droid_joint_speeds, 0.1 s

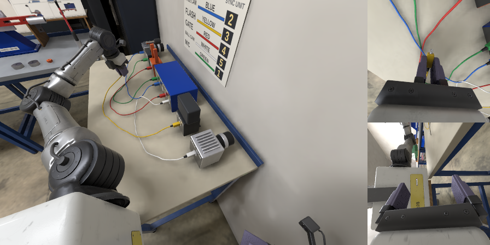R joints 33 19 -32 124 115 -84 31, 306 -10 881, -60 78 -19, 34 4 -94, 94. L joints 106 124 -82 92 79 -99 9, 125 786 884, 15 15 -98, 70 -72 0, 13. Torso joints 128. Base. Head 69 52. Camera 187 70 1271, 22 58 -78, 93 -36 0

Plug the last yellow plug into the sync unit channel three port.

[0.00, 0.00, 0.00, 0.00, 0.00, 0.00, 0.00, 0.00, -0.32, 0.03, 0.00, 0.55, 0.34, 0.16, -0.15, 1.00, 0.001, 0.000, 0.000, 0.00, 0.00, 0.00]
